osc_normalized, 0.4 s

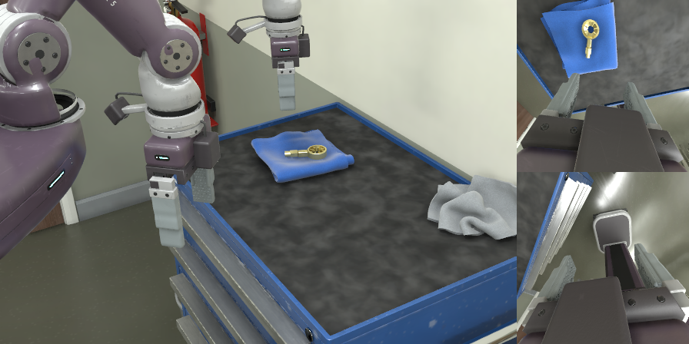R 345 65 225, 0 0 -100, 0 -100 0, 94. L 334 564 174, 0 0 -100, 31 -95 0, 71. Camera 685 -619 708, -29 82 -49, 95 30 -6

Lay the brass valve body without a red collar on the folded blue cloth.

[-0.001, -0.001, 0.000, 0.000, 0.000, 0.000, -1.00, -0.001, -0.006, 0.003, 0.000, 0.000, 0.000, -0.50]
